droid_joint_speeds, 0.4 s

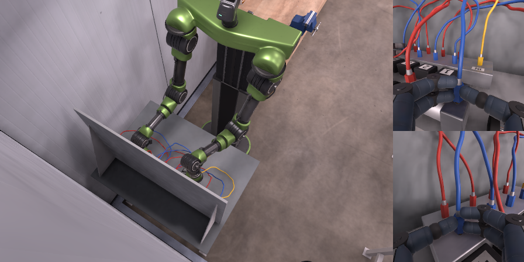R joints 4 9 81 -6 -83 -93, 547 -188 949, 11 55 -83, -7 84 54, 3, tips 0 -9 127, 12 10 130, -12 12 132. L joints -16 14 99 -22 -111 -82, 548 83 1085, 10 -36 -93, 5 93 -35, 3, tips 0 10 127, 12 -10 131, -12 -11 132. Torso joints 828. Base. Camera 880 404 2692, -34 -25 -91, -53 85 -3

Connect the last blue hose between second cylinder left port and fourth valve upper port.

[0.00, 0.09, -0.11, 0.00, 0.02, 0.00, 1.00, 0.000, 0.000, 0.000, 0.000, 0.000, 0.000, 0.000, 0.000, 0.000, 0.02, 0.08, -0.11, 0.01, 0.03, -0.01, 1.00, 0.000, 0.000, 0.000, 0.000, 0.000, 0.000, 0.000, 0.000, 0.000, 0.000, -0.001, 0.000, 0.000]
